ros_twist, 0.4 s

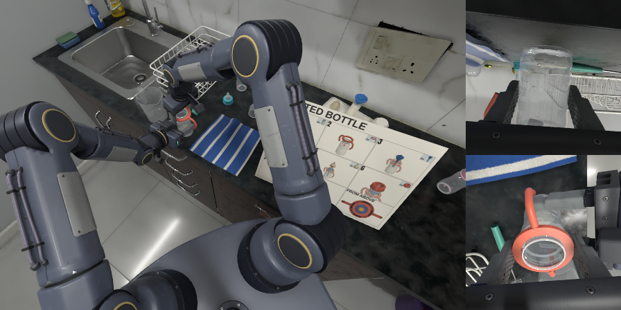R 602 -65 105, 21 11 -97, -46 89 0, 66. L 604 -65 51, 55 -75 -37, 80 59 0, 56. Base. Head -23 59. Camera 37 -26 716, 47 -20 -86, -39 -92 0

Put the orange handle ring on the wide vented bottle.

right_twist: {linear: {x: 0.001, y: 0.002, z: -0.024}, angular: {x: 0.00, y: 0.00, z: 0.00}}
right_gripper: {position: 0.081}
left_twist: {linear: {x: 0.000, y: 0.000, z: 0.000}, angular: {x: 0.00, y: 0.00, z: 0.00}}
left_gripper: {position: 0.046}
cmd_vel: {linear: {x: 0.000, y: 0.000}, angular: {z: 0.000}}
head: {pan: 0.00, tilt: 0.00}
